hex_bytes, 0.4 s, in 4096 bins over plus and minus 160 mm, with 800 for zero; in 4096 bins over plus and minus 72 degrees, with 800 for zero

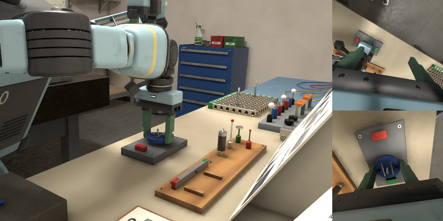R -12 271 751, 0 100 0, -83 0 56, 57. L -61 46 868, 0 100 0, 30 0 95, 110. Camera 310, 1 26 96, 100 -4 0

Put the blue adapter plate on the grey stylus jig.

7FC7FE84380080080093A800800800800800800000
